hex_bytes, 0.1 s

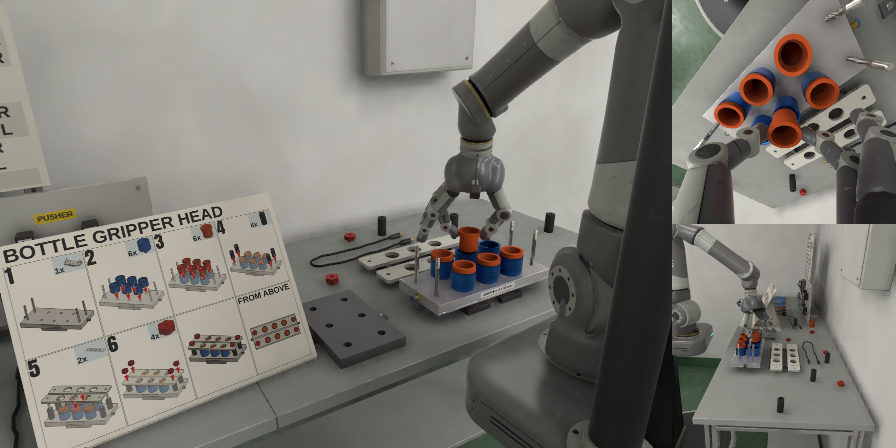R 264 390 963, 4 98 18, -96 -1 27, 39, tips 0 -32 176, 30 95 176, 0 31 177, -30 95 176. Base. Camera 524, -1 36 93, 100 4 0

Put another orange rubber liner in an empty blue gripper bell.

7FF8058108117EB7FFD6F800800800800800800800800800800800800800800800
